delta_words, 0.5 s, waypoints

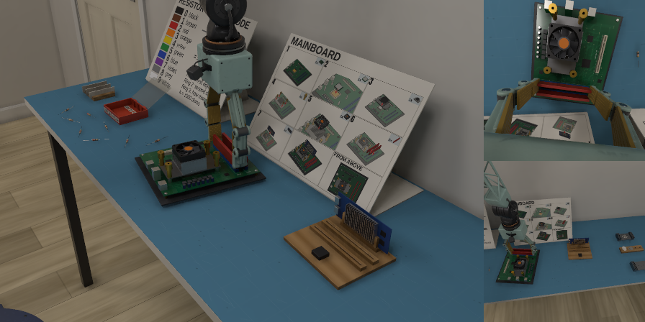R -38 579 1039, 1 100 0, -43 0 90, 132. Camera 632, 0 51 86, 100 0 0

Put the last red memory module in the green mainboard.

R down 6 tipaway 0 close 10
